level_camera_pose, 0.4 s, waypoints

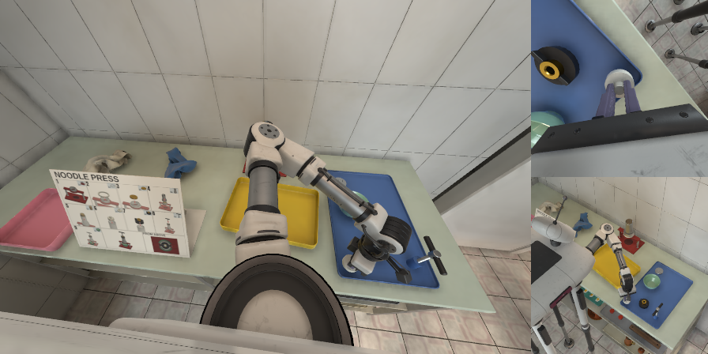R 283 613 155, 0 100 0, -63 0 -77, 16. Base. Camera 1473, 0 77 64, 100 0 0
R571653289500600500437500423016 B500500500

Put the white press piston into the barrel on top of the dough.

R571647289500600500437500423010
